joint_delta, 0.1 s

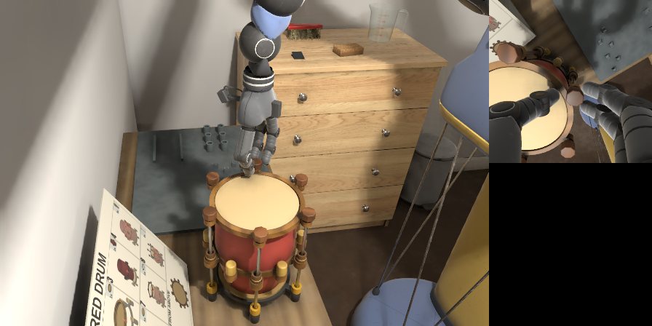R joints 122 17 -128 111 -53 19 -51, 701 -27 272, -1 0 -100, -63 -78 0, 32, tips 0 -28 177, 15 27 178, -15 26 178. Torso joints 743. Base. Camera 889 672 782, -19 -79 -58, -98 21 3

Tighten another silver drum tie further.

R500500500500500500501500t500501500i500499500m500500500 B500500500
